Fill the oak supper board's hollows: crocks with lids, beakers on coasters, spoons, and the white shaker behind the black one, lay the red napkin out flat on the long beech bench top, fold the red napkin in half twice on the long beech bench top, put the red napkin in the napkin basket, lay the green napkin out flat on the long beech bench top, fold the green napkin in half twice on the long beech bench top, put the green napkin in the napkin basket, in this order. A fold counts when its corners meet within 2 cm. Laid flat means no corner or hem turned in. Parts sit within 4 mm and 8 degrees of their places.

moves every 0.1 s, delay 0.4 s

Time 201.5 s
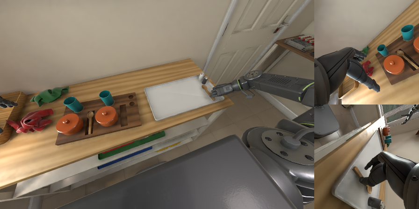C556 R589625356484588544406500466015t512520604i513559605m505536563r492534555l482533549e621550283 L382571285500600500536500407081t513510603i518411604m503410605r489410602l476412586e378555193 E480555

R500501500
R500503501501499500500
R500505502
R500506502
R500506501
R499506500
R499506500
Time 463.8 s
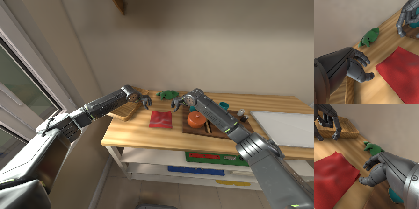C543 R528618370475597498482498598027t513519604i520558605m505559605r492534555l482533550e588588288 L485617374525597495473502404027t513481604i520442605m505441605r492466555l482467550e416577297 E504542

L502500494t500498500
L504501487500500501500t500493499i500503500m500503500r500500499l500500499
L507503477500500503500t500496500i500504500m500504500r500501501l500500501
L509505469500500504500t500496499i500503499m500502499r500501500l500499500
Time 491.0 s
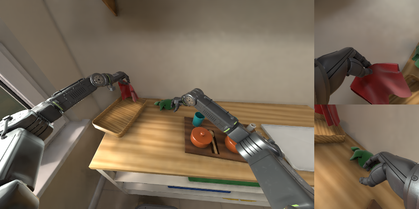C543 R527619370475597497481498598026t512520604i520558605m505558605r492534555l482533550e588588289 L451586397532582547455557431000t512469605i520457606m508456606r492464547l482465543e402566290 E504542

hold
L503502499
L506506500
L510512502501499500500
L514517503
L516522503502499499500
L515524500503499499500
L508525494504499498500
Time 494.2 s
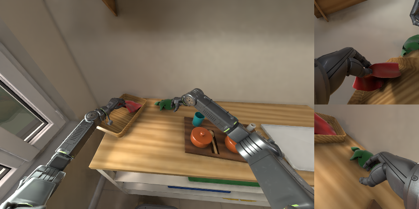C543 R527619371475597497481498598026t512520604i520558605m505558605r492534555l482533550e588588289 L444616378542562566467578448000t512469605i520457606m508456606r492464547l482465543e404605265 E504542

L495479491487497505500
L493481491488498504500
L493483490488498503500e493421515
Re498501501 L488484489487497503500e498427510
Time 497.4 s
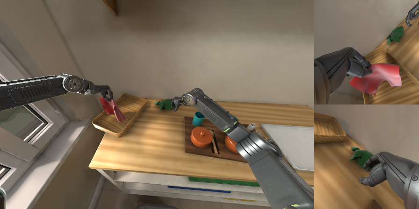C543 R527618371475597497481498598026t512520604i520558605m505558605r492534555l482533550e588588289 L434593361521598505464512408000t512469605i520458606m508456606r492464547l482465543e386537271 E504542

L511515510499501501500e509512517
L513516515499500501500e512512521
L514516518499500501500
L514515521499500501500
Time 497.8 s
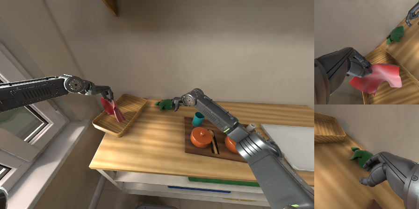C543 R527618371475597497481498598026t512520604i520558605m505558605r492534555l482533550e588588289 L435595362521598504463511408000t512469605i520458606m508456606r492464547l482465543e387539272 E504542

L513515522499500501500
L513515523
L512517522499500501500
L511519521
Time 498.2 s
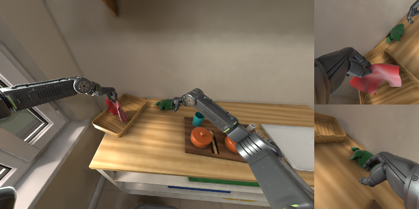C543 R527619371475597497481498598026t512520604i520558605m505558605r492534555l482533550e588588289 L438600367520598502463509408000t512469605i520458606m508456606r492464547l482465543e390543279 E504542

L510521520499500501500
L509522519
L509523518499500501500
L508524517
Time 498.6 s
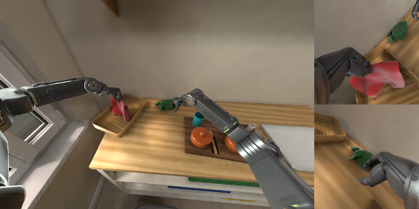C543 R527619370475597497481498598026t512520604i520558605m505558605r492534555l482533550e588588289 L442606375519598500462507408000t512469605i520458606m508456606r492464547l482465543e396546286 E504542

L508525516
L508526515500500500500
L508525515
L508525515
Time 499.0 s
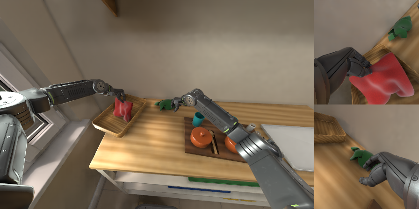C543 R527619370475597497481498598026t512520604i520558605m505558605r492534555l482533550e588588288 L444613381518598499462506408000t512469605i520458606m508456606r492464547l482465543e403551293 E504542

L508524515
L509523516
L510521518501500500500
L511517519502499500500
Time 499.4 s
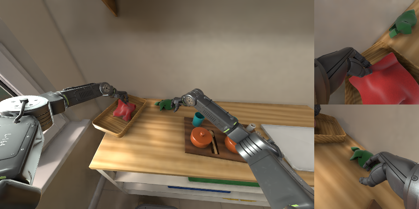C543 R527619370475597497481498598026t512520604i520558605m505558605r492534555l482533550e588588288 L446621386519598498462505408000t512469605i520458606m508456606r492464547l482465543e409558297 E504542

L511514519504499499500
L509510516504499499500
L507507513504499499500
hold
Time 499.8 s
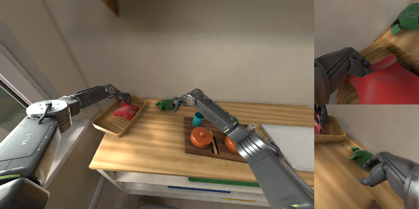C543 R527619370475597497481498598026t512520604i520558605m505558605r492534555l482533550e588588288 L449628393519598499462506408000t512469605i520458606m508456606r492464547l482465543e419565302 E504542

L503501502
hold
L501499498
hold
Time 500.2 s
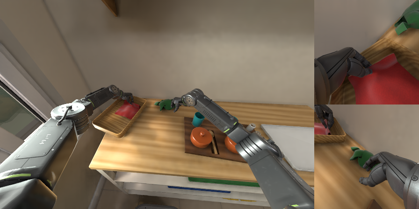C543 R527619370475597497481498598026t512520604i520558605m505558605r492534555l482533550e587588288 L451631398520598502463510408000t512469605i520458606m508456606r492464547l482465543e429571304 E504542

hold
hold
hold
hold
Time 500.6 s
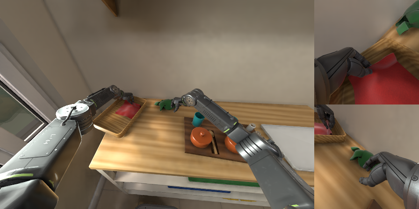C543 R527619370475597497481498598026t512520604i520558605m505558605r492534555l482533550e587588288 L451631398520598503463510408000t512469605i520458606m508456606r492464547l482465543e430571305 E504542

L500498496
hold
hold
L500498496
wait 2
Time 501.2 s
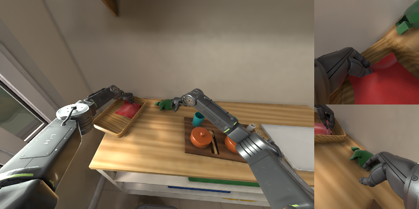C543 R527619370475597497481498598026t512520604i520558605m505558605r492534555l482533550e587588288 L451631398520598503463510408000t512469605i520458606m508456606r492464547l482465543e430571304 E504542

hold
hold
hold
Lt502483494i498508497m497508496r500500501
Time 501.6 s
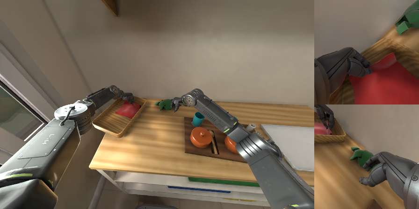C543 R527619370475597497481498598026t512520604i520558605m505558605r492534555l482533550e587588288 L451631398520598503463510408000t512469605i520458606m508456606r492464547l482465543e429571304 E504542

Lt501494497i500499499m498499498r500502502l500500501
Lt501507499i500488500m499489499r500501504l501501505
Lt501511499i500486500m499486499r500501505l501502506
Lt501513500i500485499m499487500
Lt500507500i500491499m499494500l500501503
Lr500500502
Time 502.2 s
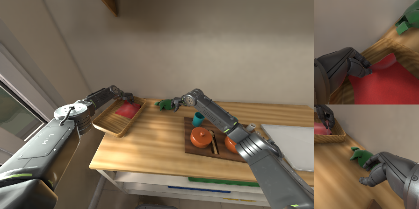C543 R527619370475597497481498598026t512520604i520558605m505558605r492534555l482533550e587588288 L451631398520598503463510408003t512469604i520455606m506452605r492465549l482466545e429571304 E504542

Ll500500501
Lr500500502
Li500501500
Lr500501501
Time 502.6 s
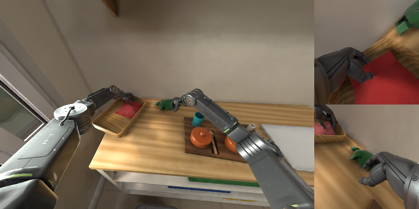C543 R527619370475597497481498598026t512520604i520558605m505558605r492534555l482533550e587588288 L451631398520598503463510408027t513480604i520441605m505441605r492466554l482468550e429571304 E504542

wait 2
L501493498
L501488498501500500500
L501479498502500499500
L500472497502499499500t500501500i500498500m500499500e483480499
L498466494502499499500
L497464491t500502500i500497500m500498500
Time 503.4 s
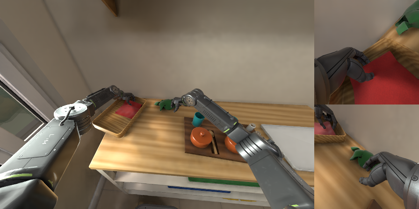C543 R527619370475597497481498598026t512520604i520558605m505558605r492534555l482533550e587588288 L451631398520598503463510408027t513481604i520442605m505441605r492467555l482467550e428570304 E504542

L495464488502500499500
L493466484502500499500t500503500i500498500m500498500
L492468482502500499500
L491472480502500498500i500499500m500498500
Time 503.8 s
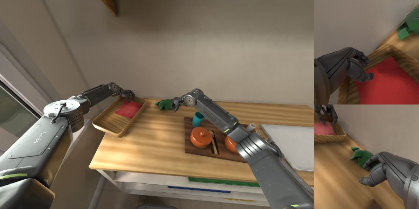C543 R527619370475597497481498598026t512520604i520558605m505558605r492534555l482533550e587588288 L451622398521598505464513408029t513481604i520440605m505440605r492467555l482467550e421562303 E504542

L492477481502500498500
L494482484
L497488489501500499500
L499493494
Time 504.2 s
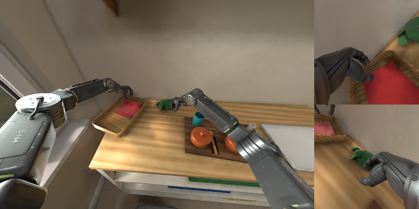C543 R527619370475597497481498598026t512520604i520558605m505558605r492534555l482533550e588588288 L449612394521597508464515408034t513484604i520438605m505438605r492467555l482467550e411554298 E504542

hold
hold
hold
hold
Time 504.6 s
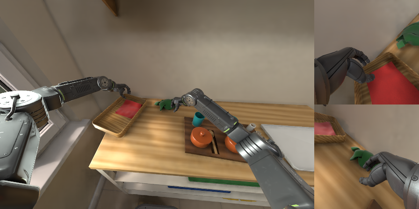C543 R527619370475597497481498598026t512520604i520558605m505558605r492534555l482533550e588588289 L447607390523597510465517408035t513484604i520437605m505437605r492467555l482467550e406551295 E504542

hold
hold
L501500499
hold
L501499499
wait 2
L507498498502501501500t500501500i500499500
L515498497504502501500t500502500i500498500m500499500e504496502
L528499495508504501500e506494504
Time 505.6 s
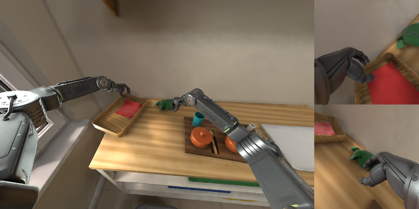C543 R527619370475597497481498598026t512520604i520558605m505558605r492534555l482533550e588588289 L447606390523597510465517408035t513484604i520437605m505437605r492467555l482467550e406551295 E504542

L539500493510505500500t500502500i500498500m500498500e509491505
L547503493512507500500e514492508
L550506495513507499500t500502500i500498500m500498500
L552511499513507499500i500499500
L552516502513507498500i500499500
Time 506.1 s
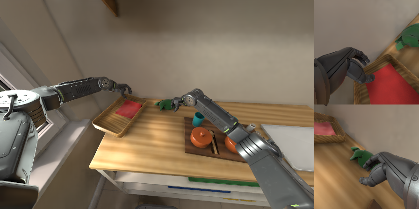C543 R527619370475597497481498598026t512520604i520558605m505558605r492534555l482533550e588588288 L452607389522597514462522410038t512486604i520436605m505436605r492467555l482467550e407550296 E504542

L551520504513507498500
L551520505513507497500t500501500i500499500m500499500e543509519
L550520505513507497500e537522515
Re498500501 L548521505512507498500e531535512
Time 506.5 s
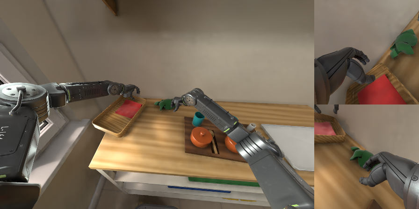C543 R527618370475597497481498598026t512520604i520558605m505558605r492534555l482533550e588588289 L467608390524594525456533417041t512488604i520434605m505434605r492467555l482467550e414546300 E504542

L542526505511505498500
L534530505508504498500
L523530504506502499500
L514527502
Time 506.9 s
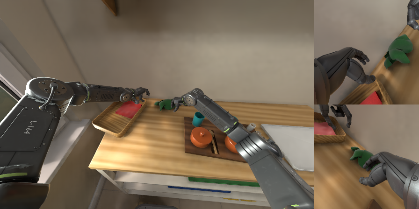C543 R527619370475597497481498598026t512520604i520558605m505558605r492534555l482533550e587588288 L483615393529589535451545426043t512488604i520433605m505433605r492467555l482467550e426550306 E504542

L506518500
hold
hold
L500500497500500500500
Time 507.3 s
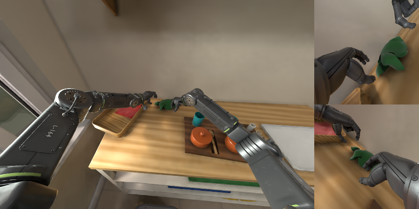C543 R527618370475597497481498598026t512520604i520558605m505558605r492534555l482533550e587588288 L493624395532585541448552432043t512489604i520433605m505433605r492467555l482467550e434561307 E504542

hold
hold
hold
L503502499500500499500t500503500i500497500m500497500
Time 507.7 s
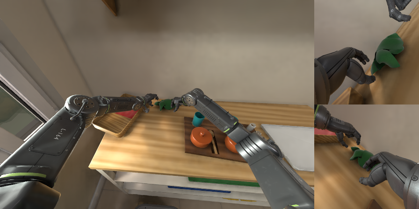C543 R527618370475597497481498598026t512520604i520558605m505558605r492534555l482533550e587588288 L495627396532585542448553433043t512489604i520433605m505433605r492467555l482467550e435564307 E504542

L506506500
L508508502t500505500i500495500m500495500
L508509504
L508507505
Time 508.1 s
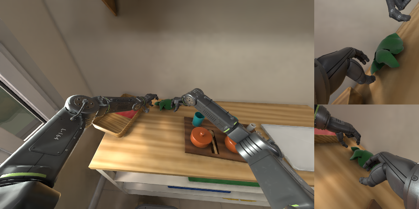C543 R527618370475597497481498598026t512520604i520558605m505558605r492534555l482533550e587588288 L495627396532585542448553433043t512489604i520433605m505433605r492467555l482467550e435564307 E504542

L508505505
L508502506e522511499
L507501507e523511499
L507501507e525512498
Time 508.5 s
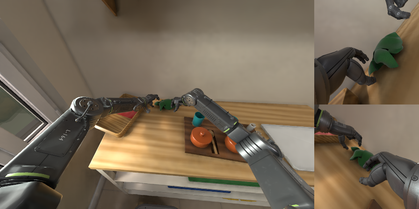C543 R527618370475597497481498598026t512520604i520558605m505558605r492534555l482533550e587588288 L497630397532585542448553433053t512493604i520428605m505428605r492467555l482467550e441567308 E504542

L507501507e527512497
L507501507t501502501e527513496
L507500506e525514496
hold
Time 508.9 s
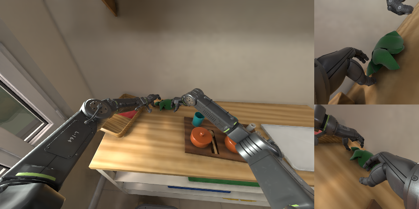C543 R527619370475597497481498598026t512520604i520558605m505558605r492534555l482533550e587588289 L499631400532585542448553433053t512493604i520427605m505427605r492467555l482467550e447570308 E504542

hold
Lt500502500
L501501498
hold
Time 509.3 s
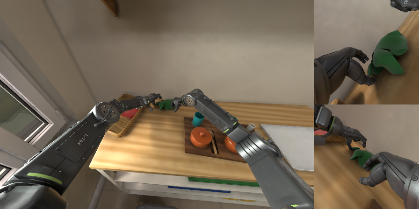C543 R527619371475597497481498598026t512520604i520558605m505558605r492534555l482533550e587588289 L501631403532585541448553432054t513494605i520427605m505427605r492467555l482467550e454573307 E504542

hold
L499501497501500499500t500499500i500503500m500503500
L498501496502500498500t500494500i500506500m500505500
L497500495503500498500t500492500m500505500
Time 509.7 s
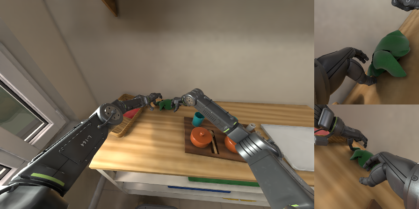C543 R527619371475597497481498598026t512520604i520558605m505558605r492534555l482533550e587588289 L502631404532585542448552432055t513495605i520427605m505427605r492467555l482467550e454573307 E504542

L497499494503500497500t500495500i500505500m500507500
L496497493504500497500t500492500i500505500
L496496492505500496500t500494500i500507500m500507500e480507498
L495496492505500496500t500490500i500510500m500505500e480510497
L494497492505500496500t500494500i500506500m500507500
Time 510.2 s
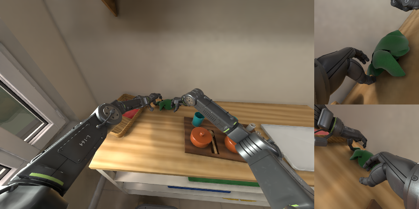C543 R527619370475597497481498598026t512520604i520558605m505558605r492534555l482533550e587588288 L501631403533584543449554433044t512489605i520433605m505432605r492467555l482467550e452573307 E504542

L494498492505500496500t500491500i500505500m500510500
L494499492t500495500i500504500m500505500
L495499492503500497500t500495500i500504500m500505500
L496499493503500498500t500494500i500505500m500505500
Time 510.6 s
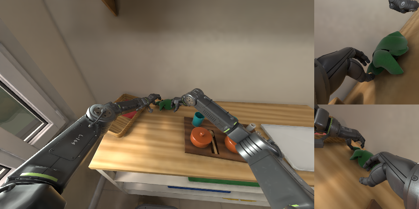C543 R527618370475597497481498598026t512520604i520558605m505558605r492534555l482533550e587588289 L500630402536581547451559436026t513480605i520442605m505440605r492467555l482467550e445575306 E504542

L498500494i500505500m500505500
L498500495t500494500i500505500m500506500
Lt500494500i500505500m500506500
Lt500494500i500505500m500506500
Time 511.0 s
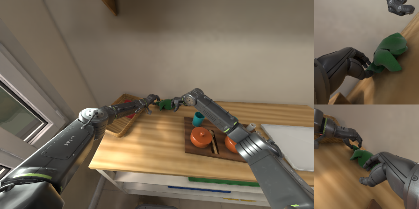C543 R527618370475597497481498598026t512520604i520558605m505558605r492534555l482533550e587588288 L499630400538578550453563438013t513473605i520447605m505448605r492467555l482467550e440578305 E504542

L500499497t500493499i500505500m500506499
Lt500492499i499506499m500507499
Lt500495499i499507499
Lt500496498i499507498m500503498
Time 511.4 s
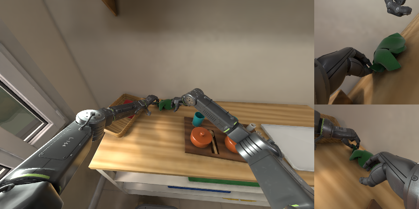C543 R527618370475597497481498598026t512520604i520558605m505558605r492534555l482533550e587588288 L498631399539577551453564439000t513467605i520453606m505455606r492467555l482467550e439578304 E504542

Lt501483495i498506498m499507496r500500499l500500499
Lt502474490i496509496m498511493r500500498l500500498
Lt503468487i496512495m498513493r500500497
Ll501500498
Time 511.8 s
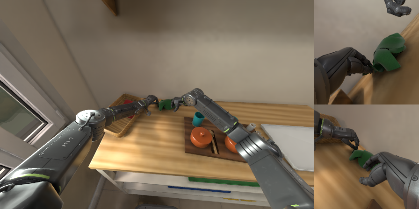C543 R527618370475597497481498598026t512520604i520558605m505558605r492534555l482533550e587588288 L498631399539577551453564439000t513468606i521456606m506457607r492467555l482467550e439579304 E504542

L500499497r500500498l501499498
Lm498512493r500500498
Lr500500498l500500498
Lr500500498l500500498
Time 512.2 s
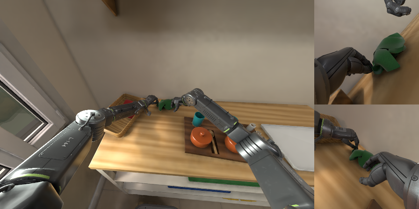C543 R527618370475597497481498598026t512520604i520558605m505558605r492534555l482533550e587588288 L498631399539577551453564439000t513464606i524456606m506460605r492467553l482467548e439579304 E504542

L500498497r500500498
Lr500500498l500500498
Lr500499498l500499498
hold
R500498497501500500500i500501500m500501500 L500496496
R501496493503499500500 L501490495500500499500r499499499l500499499
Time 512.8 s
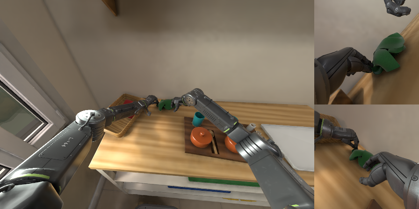C543 R527618370475597497481498598026t512520604i520558605m505558605r492534555l482533550e587588288 L498631399539577551453564439000t513463605i524457606m505460605r492467550l482467545e439579304 E504542

R501492488505498499500t501498500i500502500m500502500 L502481493501500499500
R501488482508497498500m500502500 L503470491502500498500r500499499
R501485478510496498500t500497500i500503500m500503500 L504463488503501497500r500499500e475504493
R501485476511496498500 L503458486504501497500e473497495
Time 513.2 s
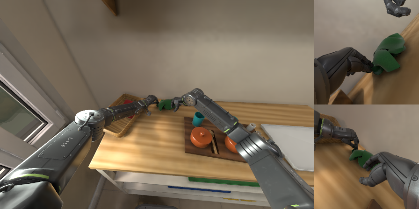C543 R527618370475597498481497598027t512519604i520559605m505559605r492534555l482533550e588588288 L498630399539576551453564439000t513463605i524457606m505460605r492465548l482466543e438578304 E504542

R502486475511496498500t500497500i500503500m500503500 L502456485504501497500e474482499
R501487475511495499500 L501454483504501497500
R500487474512495499500t500497500i500502500m500502500 L499453482504500497500
R500487473513494500500t500498500 L498452481504500497500
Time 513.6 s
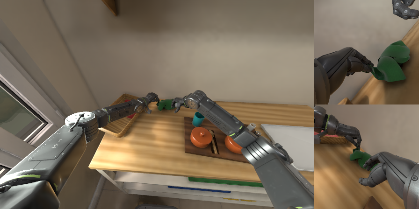C543 R528614365477597507478488597033t513517604i520562605m505562605r492534555l482533550e593589284 L499621397541574553455567441000t513463605i524457606m505460605r492464547l482465542e431579302 E504542

R500488473513494500500t500498500i500502500m500502500 L496451481504500497500
R501489473513493501500 L495451480504500496500
R501490474513493501500t500498500i500502500m500502500e519501478 L494452479504500496500
R500491474513493501500e518501477 L492454477504500496500
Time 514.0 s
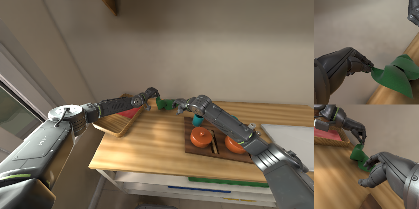C543 R528610357477596518473476593038t512514604i520564605m505565605r492534555l482533550e600591278 L500606392544570556457571444000t513463605i524457606m505460605r492464547l482465542e422567303 E504542

R499492473513494501500t500498500i500502500m500502500e517501477 L490454476504500496500
R499493473513493502500e515502476 L489454475504501496500
R499494474512493502500t500498500i500502500 L488454475504501496500
R498494475512492502500m500501500 L488455475504501496500
